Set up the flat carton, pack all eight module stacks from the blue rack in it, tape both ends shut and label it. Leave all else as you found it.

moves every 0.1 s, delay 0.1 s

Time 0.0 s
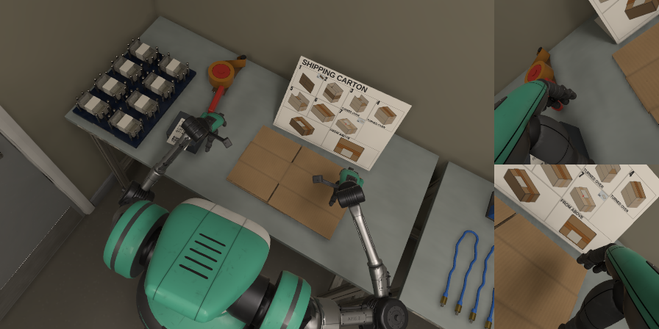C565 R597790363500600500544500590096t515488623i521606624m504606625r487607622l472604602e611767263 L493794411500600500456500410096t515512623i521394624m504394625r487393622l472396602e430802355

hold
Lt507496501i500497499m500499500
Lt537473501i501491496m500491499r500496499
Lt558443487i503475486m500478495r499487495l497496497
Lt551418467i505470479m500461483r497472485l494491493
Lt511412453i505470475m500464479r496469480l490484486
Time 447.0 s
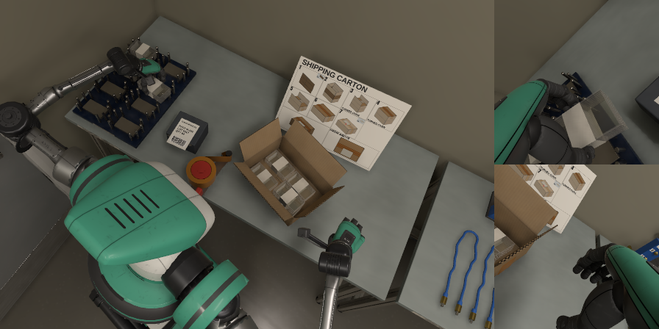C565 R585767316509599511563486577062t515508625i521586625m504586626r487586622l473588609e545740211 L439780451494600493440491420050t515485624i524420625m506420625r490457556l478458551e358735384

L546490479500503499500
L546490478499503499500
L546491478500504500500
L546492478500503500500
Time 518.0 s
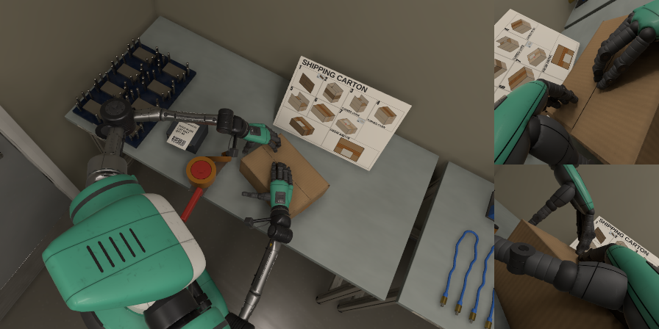C565 R546809376504575567504433574080t619514559i522610623m501610625r487609621l471603602e513812252 L534799402515599501401515494096t515513623i521402626m504393625r488393622l472396602e418757405

Ri500497501m503491501r500501500 L499480505i499502501
Ri499496501m506493500 L496478504500501502500i500490498
Ri499495502m507494500 L489481499501502506500i500488497
Ri498495502m507494500 L479487490502503510500i501490497
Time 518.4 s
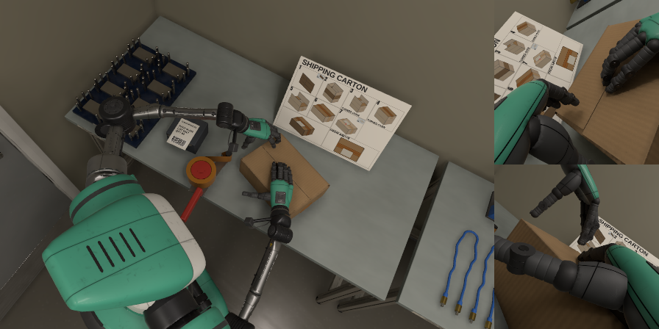C565 R546809376504574567504433574080t619514559i522609623m502609625r487610621l471603602e513812252 L532792404513599501401513494096t515513623i520405627m504394625r488393622l472396602e418755405

Rm506494501 L471492480503504512500i501495499
Ri497494502m504494502l501500501 L465496475503505514500
Rm500494503 L463497474504505515500i500499500
Rm496494503l501500500 L463498474504506516500
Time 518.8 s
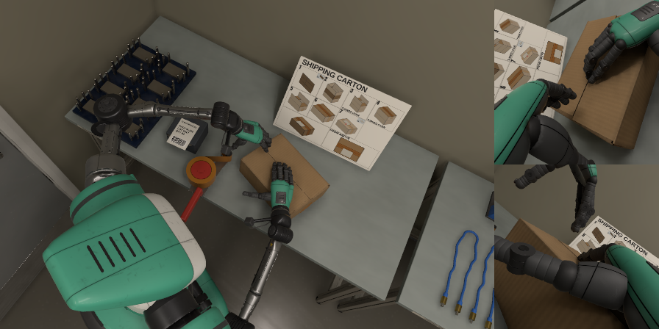C565 R546809376504574567505433574080t619514559i522609623m508610624r487610621l471603602e513812252 L523789398500600504400500499096t515513623i521395624m504394625r488393622l472396602e415752405

Rm493494503 L464500472504506517500
Ri500495502m493494503 L466502470504506518500e504493501
R501506500497500500500i501495502m493493502 L467506468504506519500
Ri503495502m494493501 L469509467504507518500
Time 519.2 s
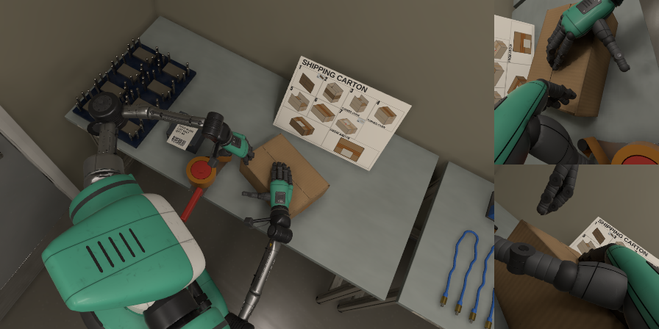C565 R546808376504574567504433574079t619514559i519608623m504610626r487610621l471603603e513812252 L504788386476596512403475507096t515513623i521394624m504394625r488393622l472396602e413750405

Ri505496502m496495500 L471513467504507518500
Ri506497501m500498499 L474516468503507518500
Ri506498501m503499499 L476519468502508519500
Ri504499501m506498499 L478521467502509518500
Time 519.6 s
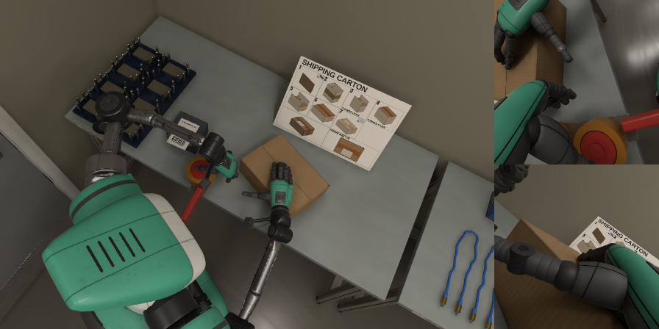C565 R546808376505574567504433574080t619514559i522608623m501610625r487610621l471603603e513812252 L491792373455587521414452513096t515513623i521394624m504394625r488393622l472396602e419750405

Ri501500500m507496500 L479523466502508518500e531508499
Ri497500500m506494501 L480525468502508517500
Ri494501499m504492502 L482527471502508517500
R498505501i492501499m500491503 L485529474502508517500e535509493
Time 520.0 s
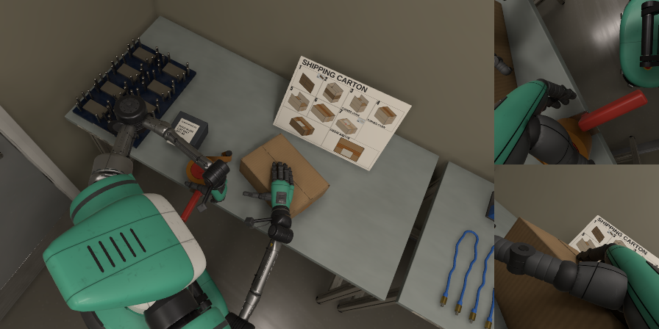C565 R547809376504574567505433574081t619514559i524610623m507612623r487610621l471602603e513812252 L482801359437572530431431521096t515513623i521394624m504394625r488393622l472396602e431754405

Ri492500499m495493503r500499500 L488532477503507518500e540502491
Ri494502499m493494504 L492530482504506516500e539498490
Ri499502499m493495503 L496526488503504512500e532497491
Ri504501500m493494503 L499517494502503507500
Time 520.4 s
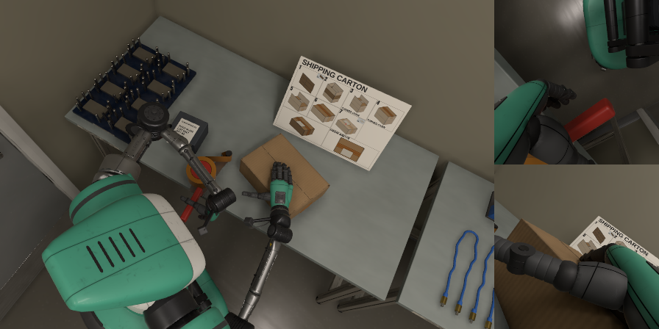C565 R546809376504574567504433574080t619514559i517610622m505610625r487610621l471602603e513813252 L475813350425553540453415523096t515513623i521394624m504394625r488393622l472396602e447756401

Ri505498501m495492502 L499508498e509498497
Rm497492501
Ri502497501m500494500
Ri503494503m503496500
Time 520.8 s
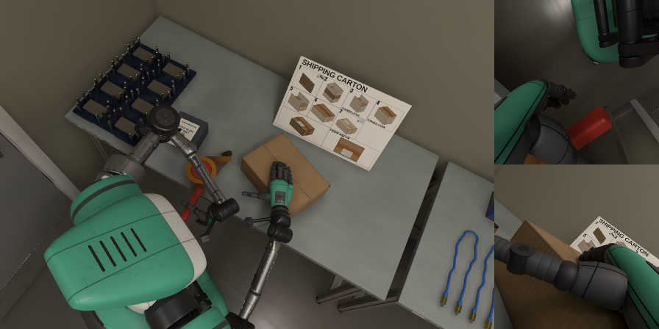C565 R546809376504574567504433574081t619514559i520610622m501611626r487610621l471602603e513813253 L475817348423547544459412523096t515513623i521394624m504394625r488393622l472396602e452755399

Rm505496500
Ri503494503m506495500 L501501500
Ri501494502m505494500r500499500 L502501500
Ri499494502m503493501r500498501
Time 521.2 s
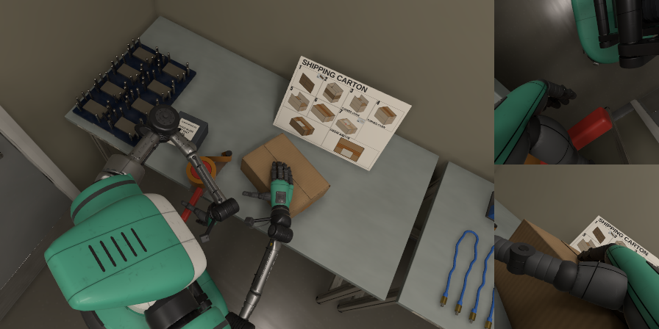C565 R546809376505574567504433574081t619514559i523610623m505611625r487610620l471602603e513813253 L475817348423547543459412523096t515513623i521394624m504394625r488393622l472396602e452755399

Ri497494502m499492502
Ri496495502m496492503r500498501 L500500500
Ri495499500m493492503
Ri495502499m493493503
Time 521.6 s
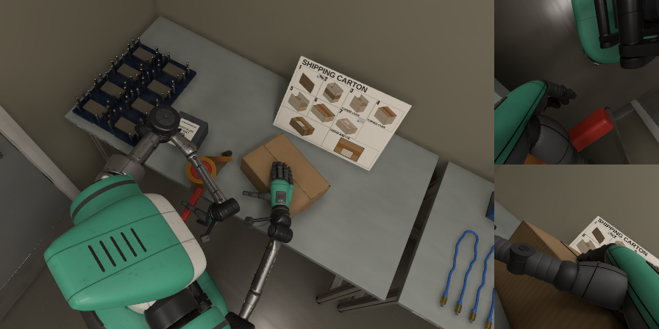C565 R546808376504574567504433574079t619514559i522607624m506609625r487609621l471602603e513813253 L475818348423547543459412523096t515513623i521394624m504394625r488393622l472396602e453756399

Ri497501499m493493502r501500500 L498502502500499501500
Ri500501500m495493502 L494504505
Ri505500501m498492501r501501499 L491507508
Ri507497502m500493501 L488508510500499500500
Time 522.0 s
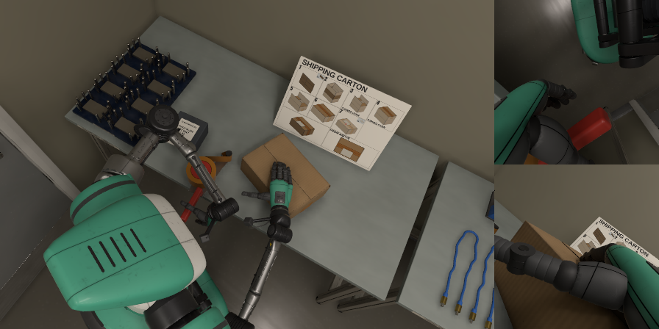C565 R546809376504574567504433574081t619514559i518610622m501610626r487609621l471602603e513813252 L474818349423547543459412522096t515513623i521394624m504394625r488393622l472396602e451756400

Ri504498501m503495500r500501499 L487508510
Ri501498501m504495500 L487508510500499500500
Ri499498501m505494500r499500500 L487509510
Ri497496501m503492501r499499501 L488509510500499500500
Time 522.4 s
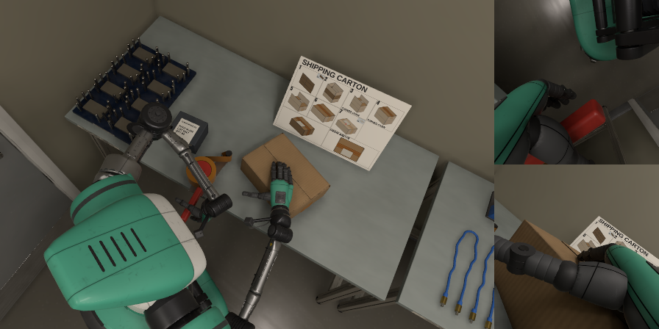C565 R546809376505574567504433574081t619514559i523610623m504611624r488611620l471602603e513813252 L468822353422547542459412522096t515513623i521394624m504394625r488393622l472396602e445757402

Ri496495502m501491502 L487509510
Ri495494502m499490503r500498502 L487508510500499500500
Ri495495502m498491503r500497502 L489507508500499500500
Ri497494502m496492503r500497501 L492506506
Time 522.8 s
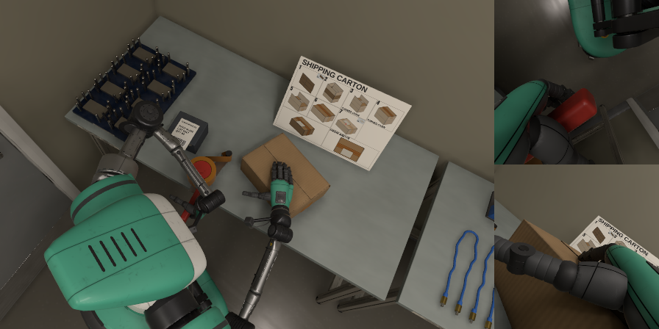C565 R546809376505574567504433574080t619514559i520609623m506611624r487610621l471602603e513813253 L463825357421547541458412521096t515513623i521394624m504394625r488393622l472396602e438757404

Ri499495502m496492503r500497500
Ri502496502r501499499 L499501501
Ri505498501r501500499
Ri507499501m499493501r501501499
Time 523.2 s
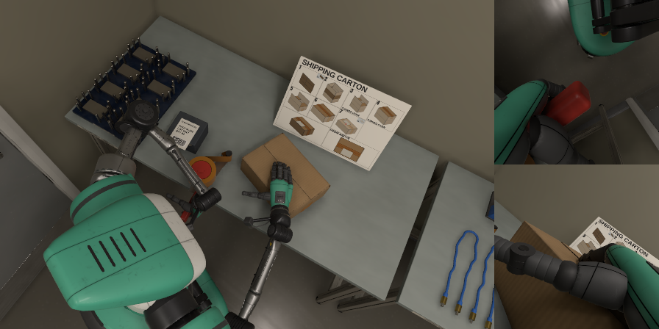C565 R546808376504574567504433574079t619514559i519607623m503609626r487608621l471602603e513813253 L461827358421547540458412521096t515513623i521394624m504394625r488393622l472396602e435757404

Ri507500500m500495500r500502499 L501500501i500502501m500506500r500503500l501504502
Ri506501499m500497499r500501500 Lm500513501r499511502l500511505
Ri502500500m501497499 Li501513504m499513501r498513503l497512506
Ri497499501m501495500 Li503513503m498510501r495514502l497512505
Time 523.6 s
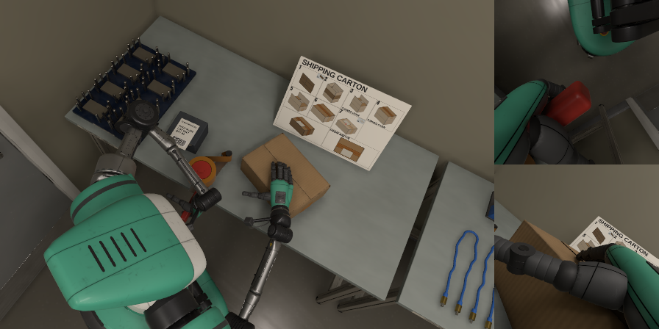C565 R546809376504574567504433574081t619514559i526610623m504611625r488610620l471602603e513813253 L461827359421547540458412521096t515513623i521396625m504400626r487397622l472400605e435757404

Ri492495502m500493501r499499501 L500500500i504514503m499513499r497514501l498512504
Ri492495502m499491503r499497502 Li503514502m501513499r499514500l498512503
Ri492493502r498496503 Li501514501m502513498r501513500l499512502
Ri494492502m499493503r499496502 Li500514500m501513497r502513499l499512502
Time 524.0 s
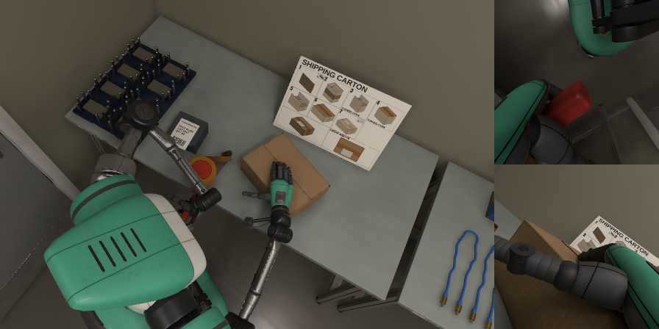C565 R546809376504574567504433574081t619514559i521609623m504611624r487610621l471602603e513813253 L461827359421547540458412521082t515513623i525416629m503416626r484415625l469416611e435757404

Ri497493502m499493503 Li499514500m501512497r502513498l501512501
Ri501496502m500494503r501498500 Li498513499m500512496r502513497l502512500
Ri504502500m501495502r502501498 Li498513498m500512496r501512497l503511500
Ri508505498m502496501r503505497 Li498513497m500511495r501512496l503511499
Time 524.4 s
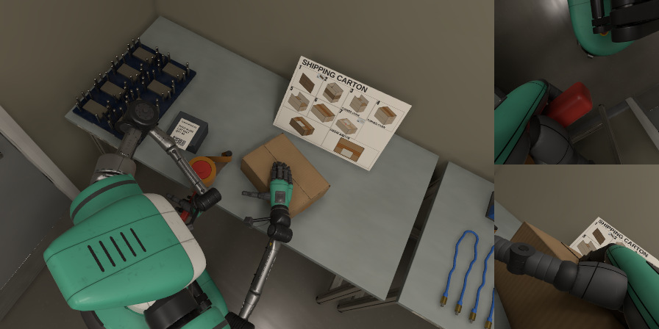C565 R546808376504574567504433574078t619514559i518606624m503609626r486608622l471602603e513813253 L461827359421547540458412521067t515513623i524431629m504430623r486430623l468429612e435757404

Ri508504498m502496499r503505496 Li499508498m500511494r502512495l504511498
Ri507503499m501498499r501503498 Li499507498m501510494r502511495l505510498
Ri501499501m499497499r499499501 Li499506497m501510493r502511494l506510497
Ri496495502m498493500r498497502 Li499504498m500509493r501510494l506509496
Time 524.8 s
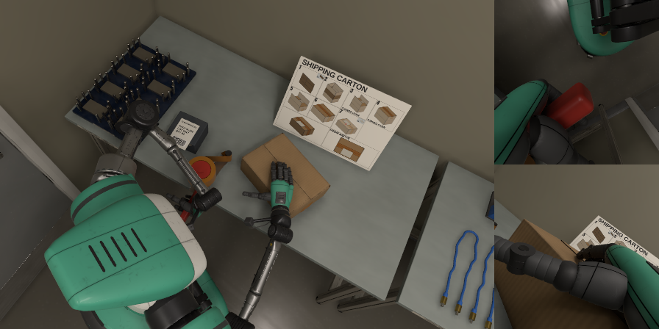C565 R546809376505574567504433574082t619514559i526611622m505612624r489612619l471602603e513813252 L461827359421546540459411521053t515513623i522445627m504444616r488445618l472443611e435758404

Ri493496502m496490502 Li500503498m500509492r501510493l505510496
Ri492495502m496490503r498496502 Li500505497m500508492r501510493l504510495
Ri492495502m496492504r499496503 Lm501508492r501509492l503509495
Ri493494502m498494504r499495503
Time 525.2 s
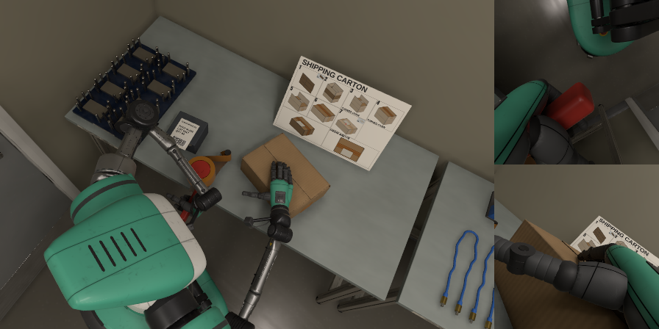C565 R546809376504574567504433574081t619514559i522610622m503611624r487610620l471602603e513813253 L461827359421547540459412521044t516513623i521452623m505457605r489460609l478455606e435757404

Ri496494502m500493504r500496502
Ri501495502m501493503r501497501
Ri507496502m503493501r502498500
Ri507498501m504496499r503501498
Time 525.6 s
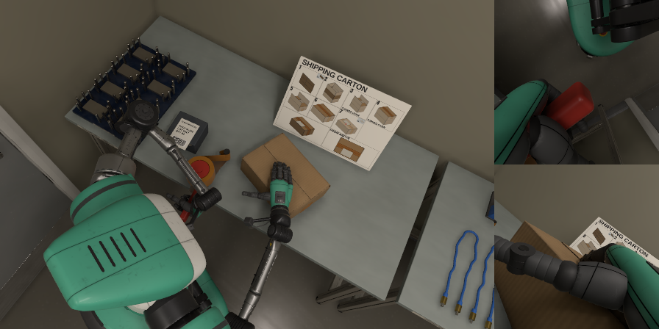C565 R546808376505574567504433574079t619514559i517607623m503610626r486609622l471602603e513813253 L461827358421547540459412522040t516514623i521455621m506462600r490465603l478460603e435757404

Ri507499501m503499499r502504497
Ri507500500m501500498r501504497
Ri506500500m498498499r499502498
Ri503498501m496495500r498499501
